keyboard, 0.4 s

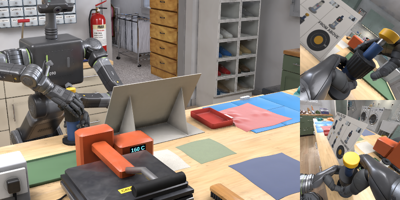R -328 554 1597, 15 87 47, 95 1 -31, 78, tips 15 0 124, 22 93 126, 4 93 126, -13 93 122, -28 94 108. L -330 628 1595, -31 29 -90, -95 0 33, 46, tips 16 -18 124, 22 -77 125, 5 -80 125, -12 -81 122, -27 -76 109. Base. Camera 1539, 0 31 95, 100 0 0

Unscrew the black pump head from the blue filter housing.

R> a1 w1 e25 x1 L> x15
